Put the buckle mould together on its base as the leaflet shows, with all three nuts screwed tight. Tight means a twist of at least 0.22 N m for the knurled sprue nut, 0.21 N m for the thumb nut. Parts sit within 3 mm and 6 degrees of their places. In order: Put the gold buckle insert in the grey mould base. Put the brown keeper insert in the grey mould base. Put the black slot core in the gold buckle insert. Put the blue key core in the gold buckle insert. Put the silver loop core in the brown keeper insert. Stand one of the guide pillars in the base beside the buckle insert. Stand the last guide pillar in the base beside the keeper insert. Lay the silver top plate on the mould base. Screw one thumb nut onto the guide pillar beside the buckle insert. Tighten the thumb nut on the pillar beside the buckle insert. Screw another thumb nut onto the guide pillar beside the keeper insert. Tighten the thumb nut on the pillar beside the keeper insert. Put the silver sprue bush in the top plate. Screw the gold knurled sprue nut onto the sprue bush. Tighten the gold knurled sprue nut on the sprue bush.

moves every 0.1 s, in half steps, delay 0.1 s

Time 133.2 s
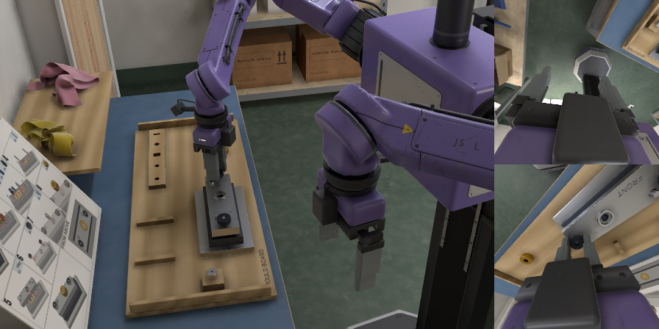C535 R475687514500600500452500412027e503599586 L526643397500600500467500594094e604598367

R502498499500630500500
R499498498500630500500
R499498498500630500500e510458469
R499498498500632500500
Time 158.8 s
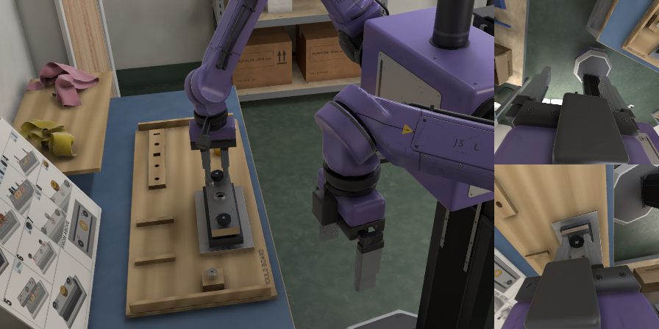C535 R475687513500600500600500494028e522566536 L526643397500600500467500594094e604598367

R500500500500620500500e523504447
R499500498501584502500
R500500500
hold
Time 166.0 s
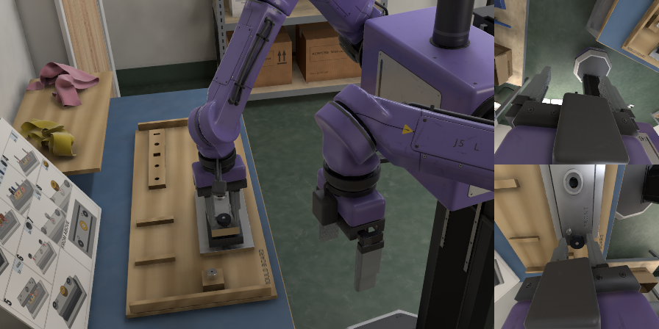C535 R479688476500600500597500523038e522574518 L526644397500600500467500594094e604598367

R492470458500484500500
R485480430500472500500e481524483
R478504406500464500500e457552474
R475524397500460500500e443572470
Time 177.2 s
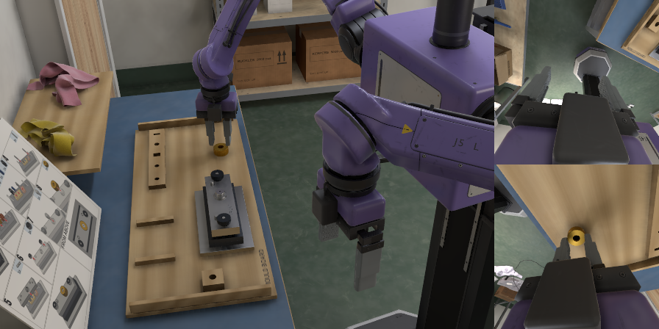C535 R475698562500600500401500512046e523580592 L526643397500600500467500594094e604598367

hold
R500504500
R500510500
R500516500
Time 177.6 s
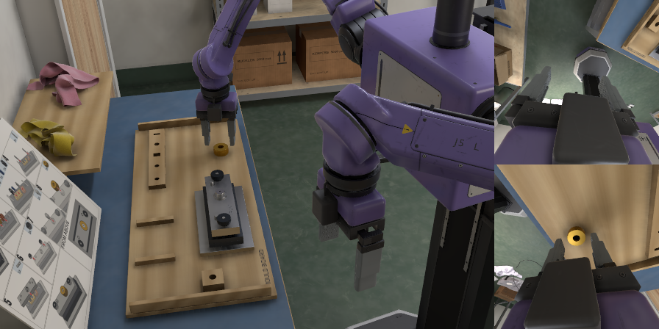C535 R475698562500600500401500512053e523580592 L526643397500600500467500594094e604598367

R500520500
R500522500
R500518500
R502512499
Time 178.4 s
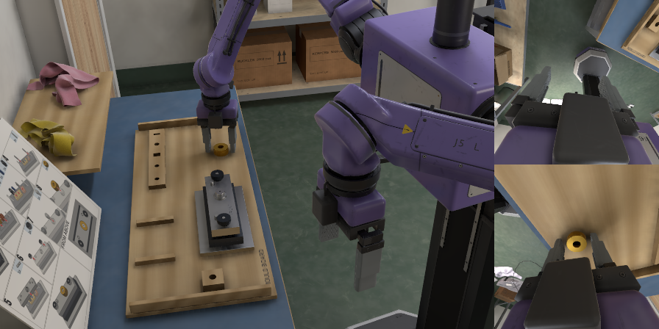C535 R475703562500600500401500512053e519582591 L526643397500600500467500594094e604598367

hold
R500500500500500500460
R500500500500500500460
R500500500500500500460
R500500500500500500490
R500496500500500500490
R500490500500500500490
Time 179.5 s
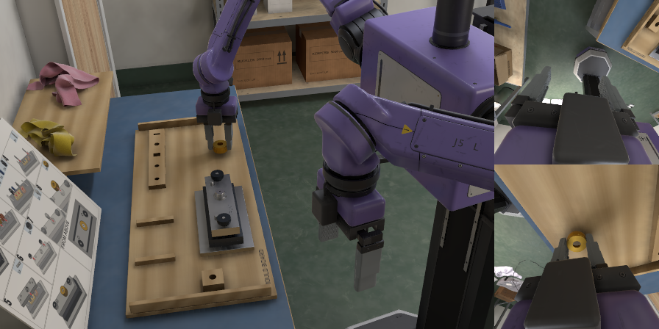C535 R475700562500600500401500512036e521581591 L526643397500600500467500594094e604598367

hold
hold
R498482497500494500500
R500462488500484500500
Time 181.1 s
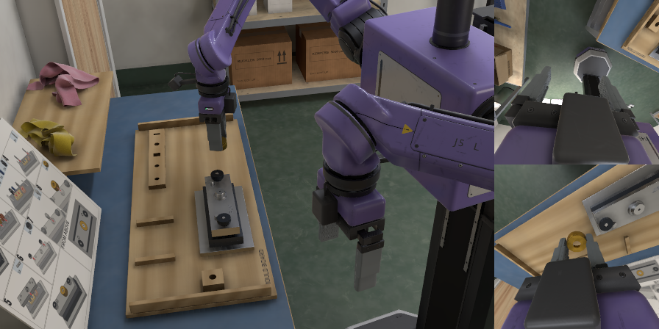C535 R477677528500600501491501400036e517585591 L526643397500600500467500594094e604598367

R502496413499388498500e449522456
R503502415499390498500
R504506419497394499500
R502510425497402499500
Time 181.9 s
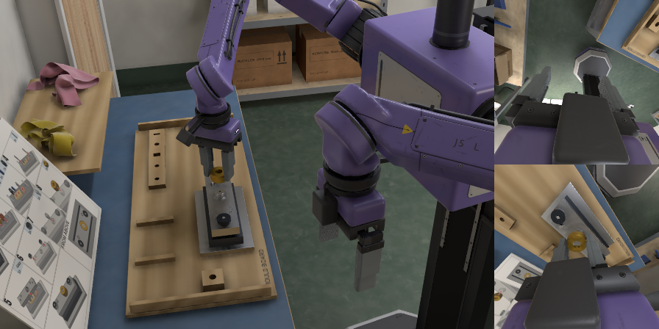C535 R477679500500600501593500462036e501592573 L526643397500600500467500594094e604598367

R498524497498494501500
hold
R500502500
hold
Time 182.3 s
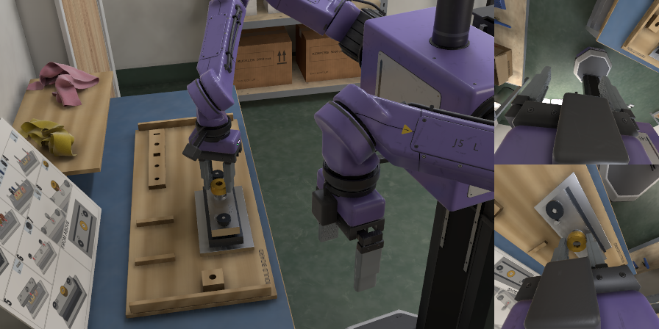C535 R477684498500600500596500472036e498595571 L526643397500600500467500594094e604598367

hold
R500502500
hold
R500506500
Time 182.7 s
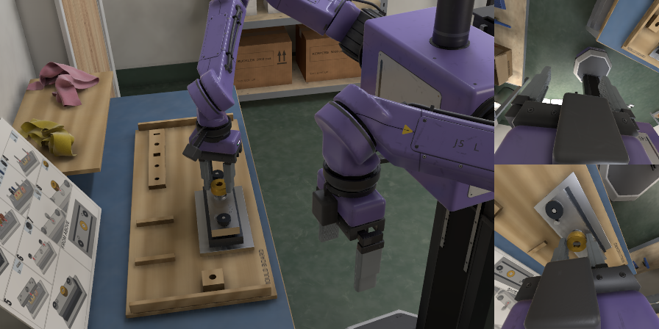C535 R477684498500600500596500471036e498595571 L526644397500600500467500594094e604598367

R500508500
R500508500
hold
hold
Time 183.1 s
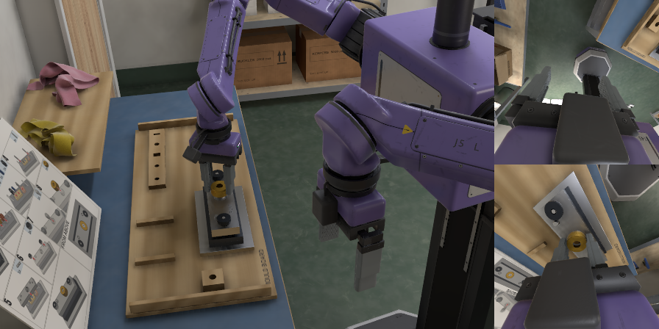C535 R477686498500600500596500471036e498595571 L526644397500600500467500594094e604598367

hold
R503504501
R503508501
R501510502
hold
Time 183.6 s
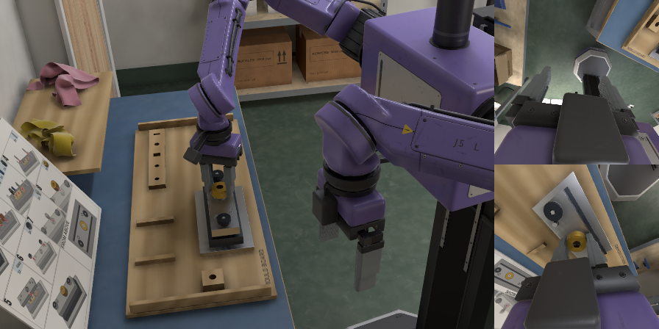C535 R477687498500600500596500471036e498595570 L526643397500600500467500594094e604598367

R501504502
hold
hold
hold
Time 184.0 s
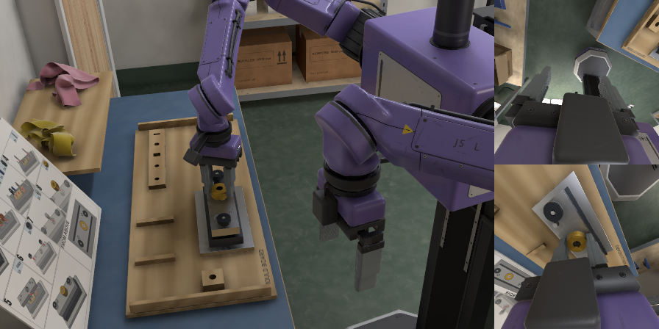C535 R477687498500600500596500471036e498596570 L526643397500600500467500594094e604598367

R501504502500546500500e501492495
R503504501500590500500
R503504501500620500500
R503504501500628500500
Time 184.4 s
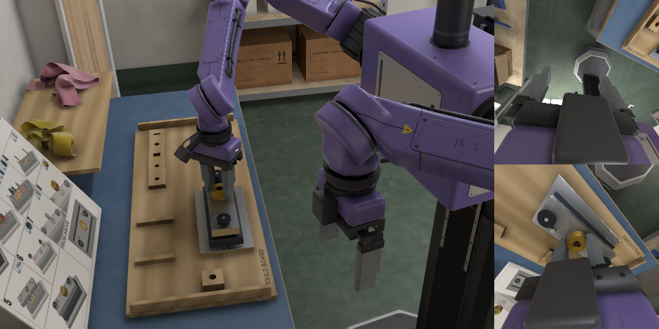C535 R477687498500600500581500441036e498594569 L526643397500600500467500594094e604598367

R503504501499630498500
R503504501499630498500e518460464
R503504501501628497500
R503504501501628497500
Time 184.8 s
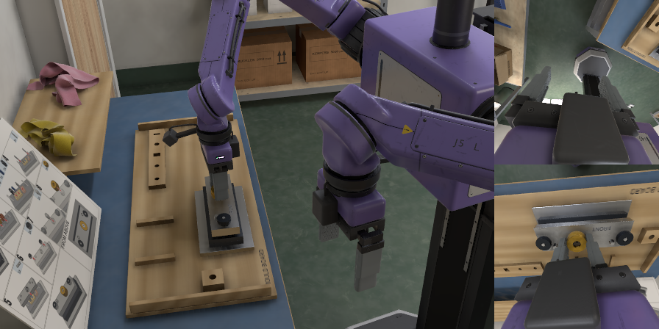C535 R477687498499600500512500401036e501586563 L526644397500600500467500594094e604598367

R503504501500630500500
R502504499500630500500
R502504499500630500500e529464446
R502504499500630500500
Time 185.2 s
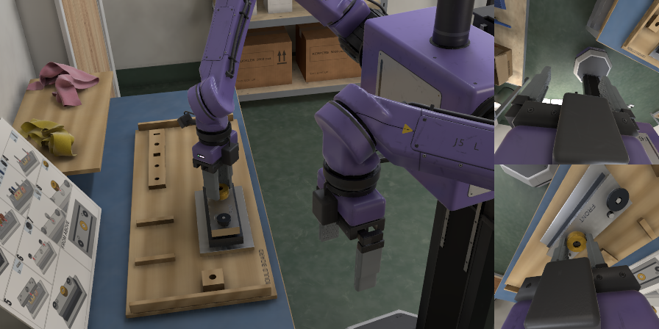C535 R477687498500600500436500423036e506578555 L526643397500600500467500594094e604598367

R503504501500630500500
R503504501500628500500
R502504499502628499500
R502504499502630499500
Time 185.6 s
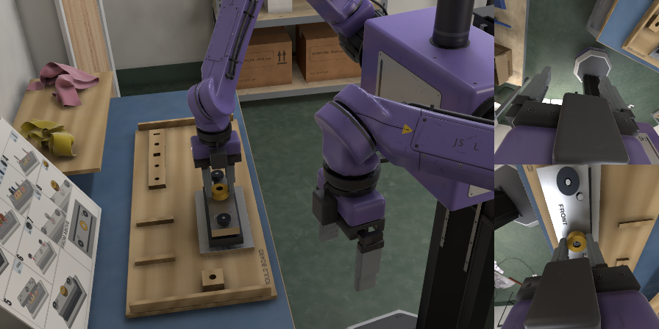C535 R477687498500600500400500493036e512572545 L526643397500600500467500594094e604598367

R502504499500630500500
R502504499500630500500
R500506500500628500500
R500506500500630500500
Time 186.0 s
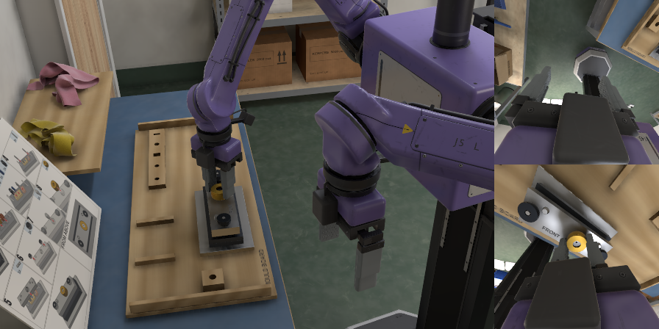C535 R477687498500600500427500568036e519569534 L526643397500600500467500594094e604598367

R500506500500630500500
R500506500500630500500
R500504500500628500500e522504459
R500504500500628500500e512504477
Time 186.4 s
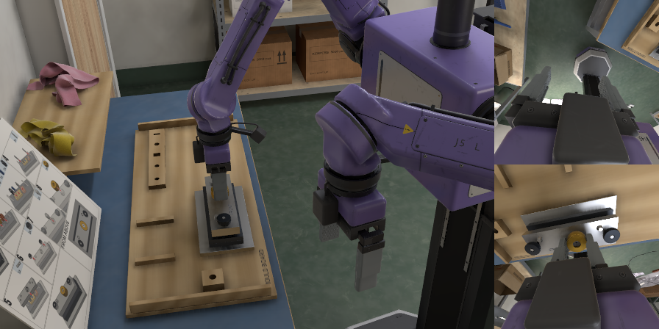C535 R477688498500600500499500600036e525568524 L526643397500600500467500594094e604598367

R500504500500628500500e502502492
R500504500500630500500e501502497
R501504502500630500500e501502497
R501504502500630500500e499502498
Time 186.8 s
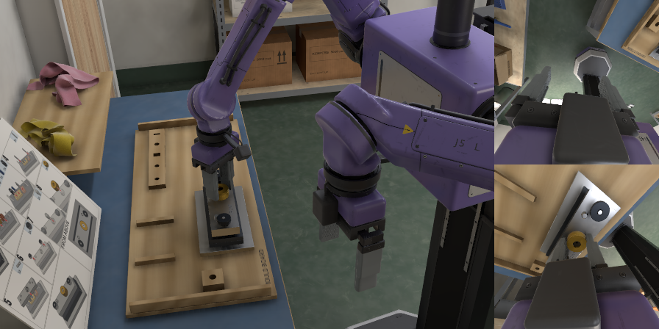C535 R477688498500600500572500569036e527569521 L526644397500600500467500594094e604598367

R501504502500630500500e497502499
R501504502500628500500e500502496
R501504502500628500500e504504491
R501504502500630500500e513506479
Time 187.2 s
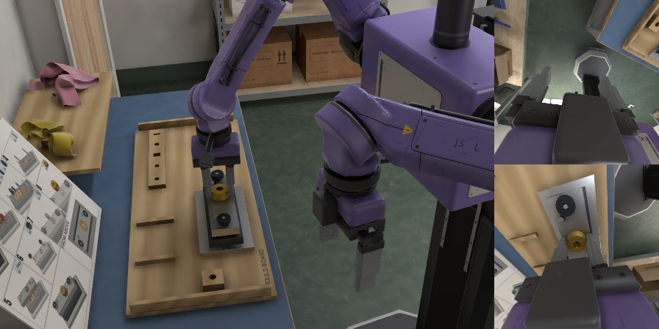C535 R477688498500600500600500495036e527569521 L526643397500600500467500594094e604598367

R501504502500630500500e512506477
R501504502500622500500e511504480
R501504502500584500500
hold
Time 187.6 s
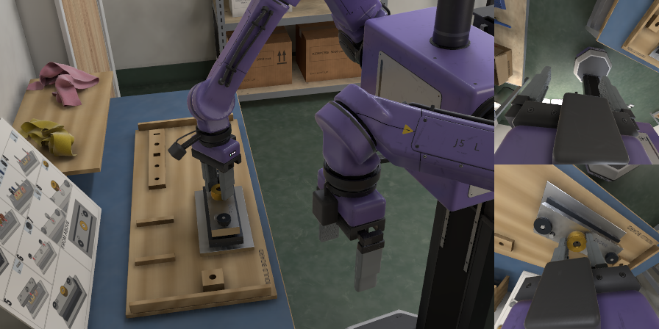C535 R477688498500600499567500426036e529569518 L526643397500600500467500594094e604598367

R501504502502512499500
hold
hold
R501504502500500500514
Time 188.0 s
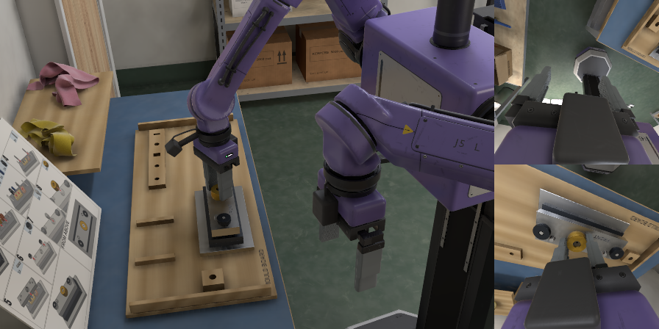C535 R477688498500600500560500420036e529570516 L526643397500600500467500594094e604598367

R501504502500500500510
hold
hold
R502500499500492500500
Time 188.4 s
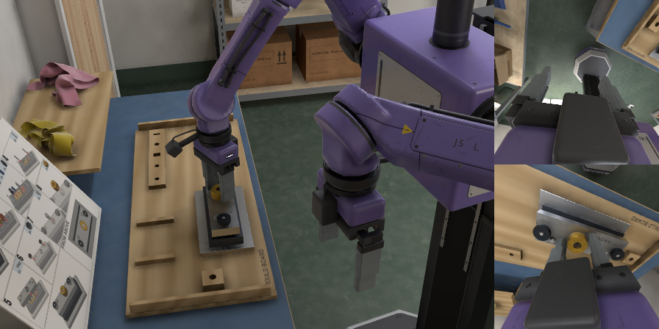C535 R477688498500600500560500420046e529570516 L526643397500600500467500594094e604598367

R502498499500456500500
R502498499500414500500e479492535
R500498500500386500500
R498500501500376500500
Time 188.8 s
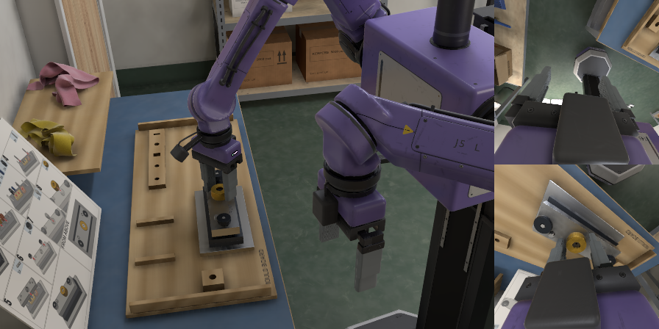C535 R478688498500600500583500444046e528569519 L526643397500600500467500594094e604598367

R498500501500374500500
R500500500500374500500e465500555
R500500500500374500500
R500500500500376500500
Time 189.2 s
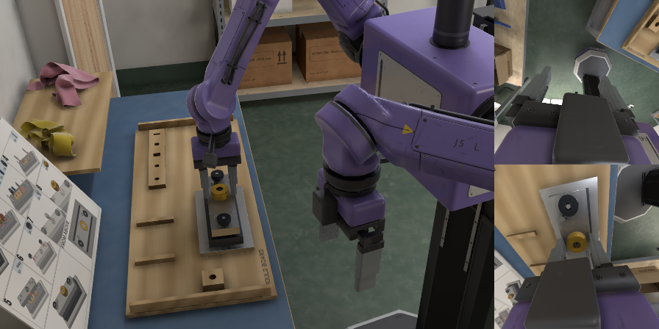C535 R477688498500600500598500522046e522569528 L526643397500600500467500594094e604598367

R500500500500376500500e466510557
R500500500500376500500
R500500500500374500500
R500500500500374500500
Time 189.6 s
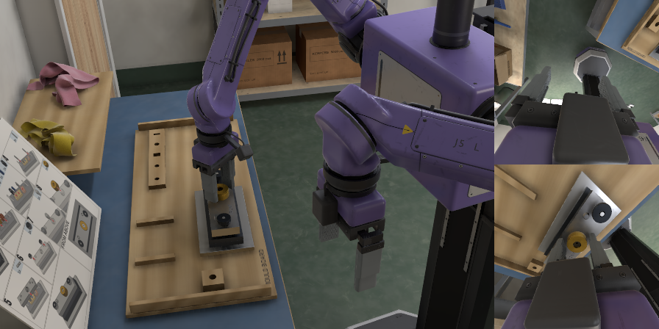C535 R477688498500600500552500585046e515570539 L526644397500600500467500594094e604598367

R502500499500376500500e466526561
R502500499500376500500
R501500502500376500500
R498500501500376500500
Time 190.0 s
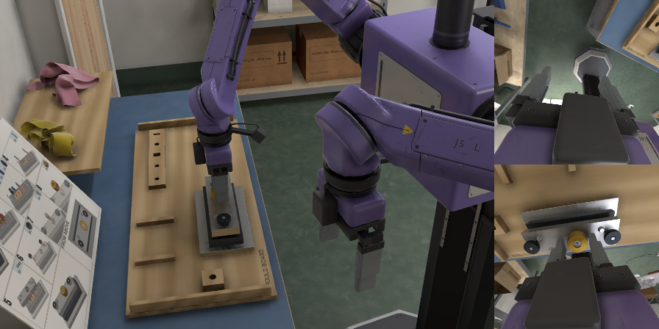C535 R477688497500600500475500597046e509575549 L526644397500600500467500594094e604598367

R500500500500376500500e468542556
R500500500500374500500
R500500500500374500500
R500500500500374500500e476544542
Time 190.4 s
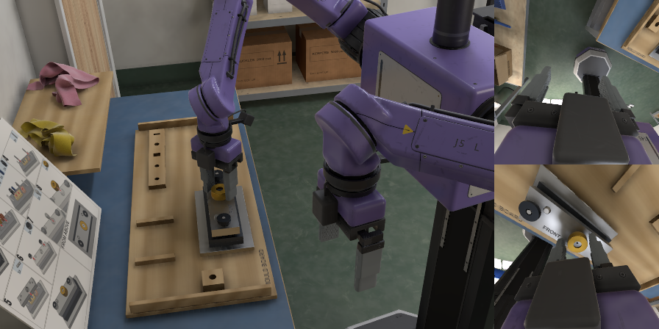C535 R477688497500600500413500549046e503582559 L526643397500600500467500594094e604598367

R500500500500376500500
R500500500500376500500
R498500501500376500500e483544531
R500500500500374500500
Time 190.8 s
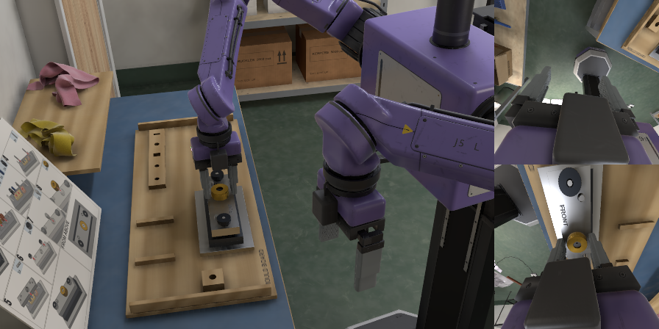C535 R477688497500600500404500471046e500590566 L526643397500600500467500594094e604598367

R501500502500374500500e487546529
R503500501500374500500
R500500500500376500500
R500500500500376500500e491536517
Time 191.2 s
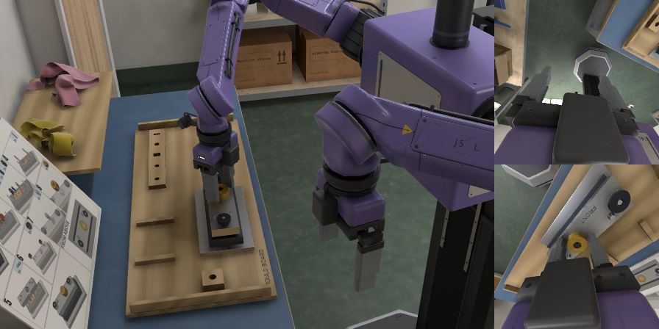C535 R478688498500600500454500411046e497598571 L526644397500600500467500594094e604598367

R500500500500374500500
R500500500500374500500
R500500500498374501500e495532515
R500500500498374501500
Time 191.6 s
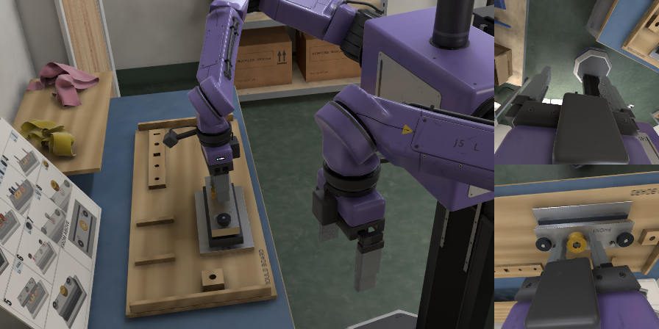C535 R478688498500600500532500405046e496604574 L526643397500600500467500594094e604598367

R500500500500374500500e495536515
R500500500500374500500
R500500500500376500500
R500500500500382500500
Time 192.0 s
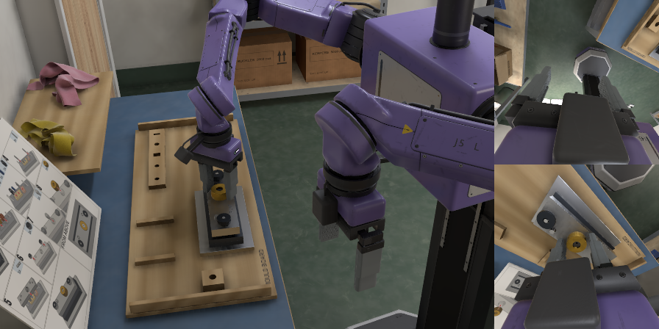C535 R477688498500600500591500458046e495610577 L526643397500600500467500594094e604598367

R500500500500420500500e498520504
R500500500500462500500
R500500500500490500500
hold
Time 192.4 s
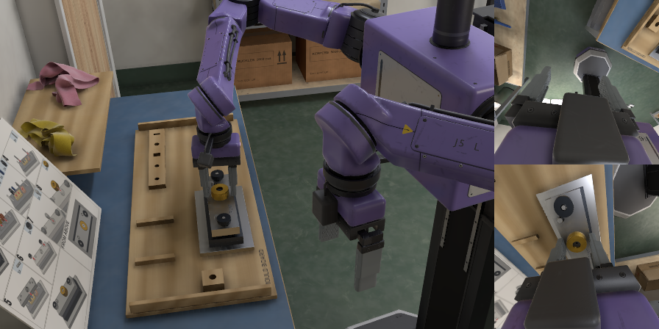C535 R477688498500600500600500502046e494613578 L526643397500600500467500594094e604598367

hold
R500500500500500500460
R500500500500500500460
R500500500500500500464
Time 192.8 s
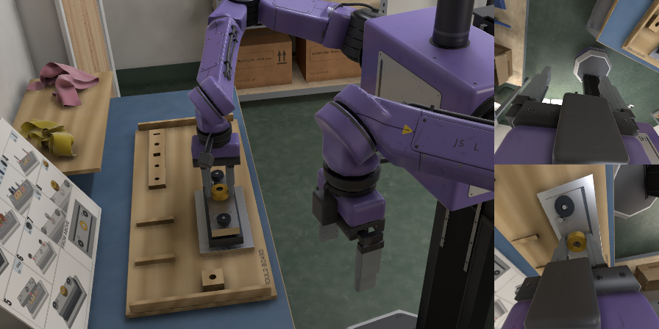C535 R477688498500600500600500502037e494614578 L526644397500600500467500594094e604598367

hold
R500500500500508500500
R500500500500546500500
R500500500500590500500
R500500500500620500500e503476494
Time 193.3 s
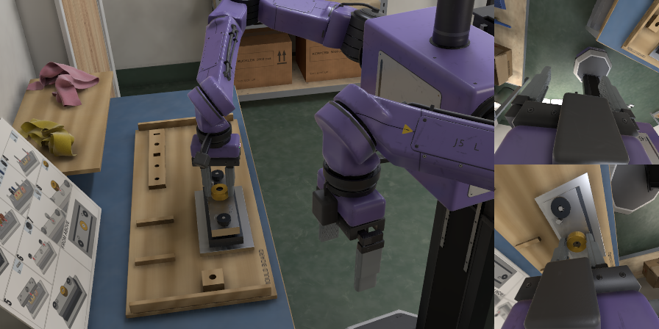C535 R477688498500600500599500486037e494613577 L526643397500600500467500594094e604598367

R502500499500630500500
R503500501500630500500
R503500501500630500500e506468490
R503500501500630500500
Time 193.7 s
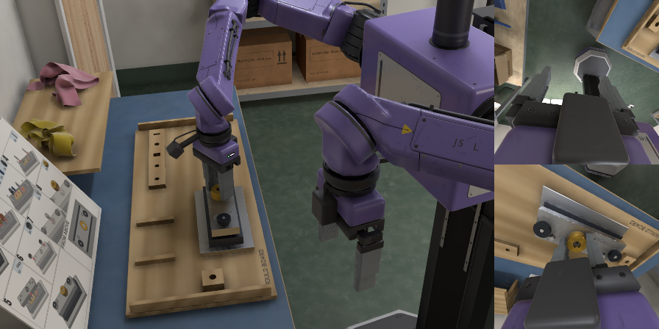C535 R477688498500600500557500418037e495607576 L526643397500600500467500594094e604598367

R503500501500630500500e506470490
R503500501500630500500
R503500501500630500500
R502500499500630500500e510464481
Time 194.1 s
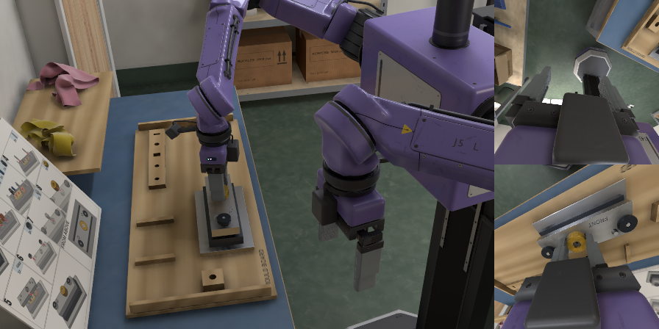C535 R477688498500600500478500402037e496602573 L526643397500600500467500594094e604598367

R502500499500632500500
R502502499500632500500
R502502499500630500500e513458474
R502500499500630500500
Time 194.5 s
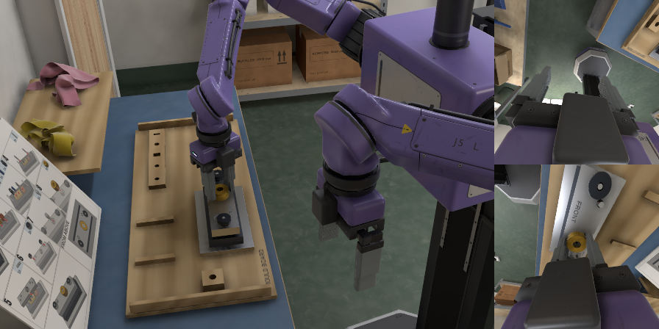C535 R477688498500600500413500451037e498594569 L526643397500600500467500594094e604598367

R502500499500630500500e517458469
R502500499500630500500
R502500499500630500500e521458460
R500502500500630500500
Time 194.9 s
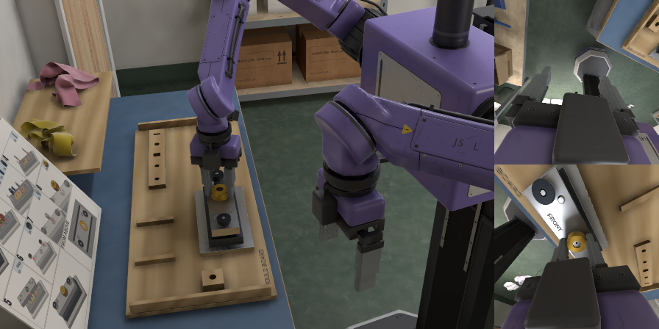C535 R477688498500600499405500531037e501586564 L526644397500600500467500594094e604598367

R500502500502630499500
R500502500502630499500e529460446
R500502500502632499500
R500500500501630502500
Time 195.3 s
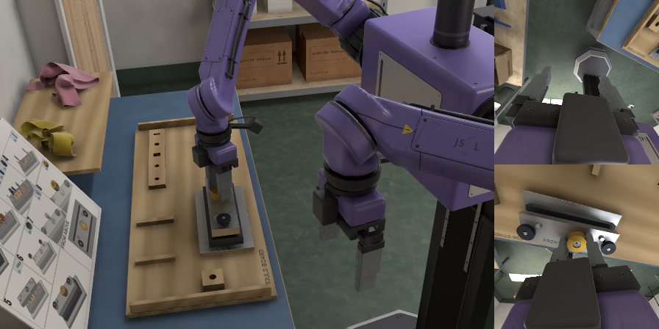C535 R477688498500600500459501591037e506578555 L526644397500600500467500594094e604598367

R500500500501630502500e534468439
R500500500503630501500
R500500500502630499500
R500500500502630499500
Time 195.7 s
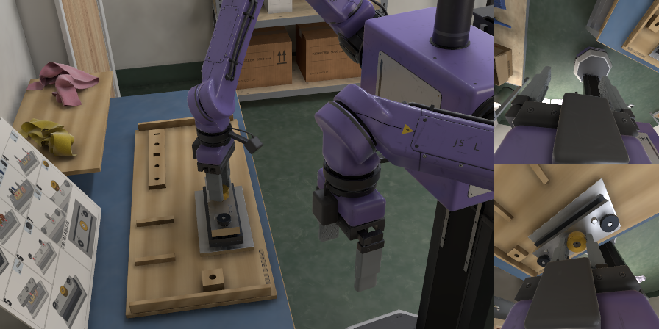C535 R477688498500600499541501591037e512572544 L526643397500600500467500594094e604598367

R500500500502630499500e535486440
R500500500503630501500
R501500502502630499500
R501500502502628499500e533496446
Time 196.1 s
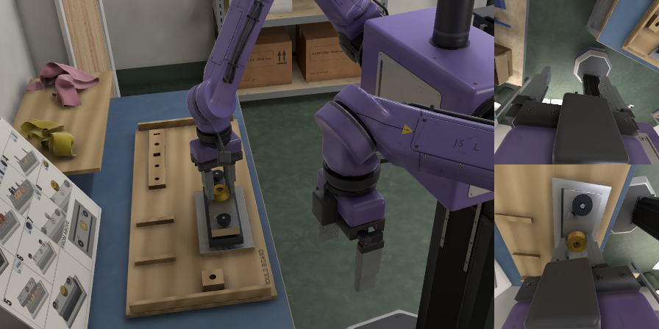C535 R477688498500600500595500531037e519569533 L526643397500600500467500594094e604598367

R501500502502628499500
R501500502502630499500
R503500501500622500500
R503500501500584500500
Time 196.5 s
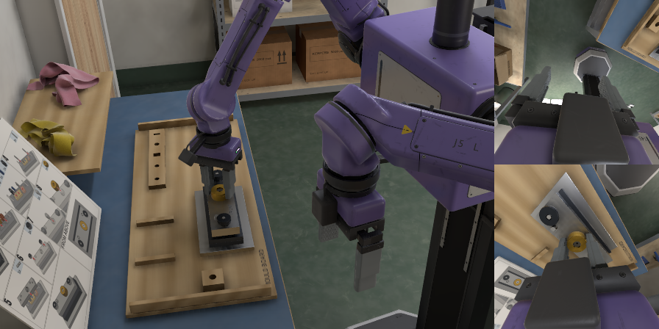C535 R477688498500600500587500451037e525569523 L526644397500600500467500594094e604598367

hold
hold
hold
R503500501502500499514
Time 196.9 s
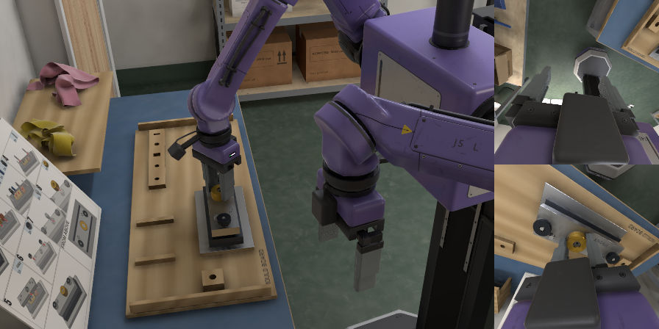C535 R477688498500600499571499429037e528569519 L526644397500600500467500594094e604598367

R503500501502500499510
R500500500500492500500
R498500501500454500500e485496522
R498500501500412500500
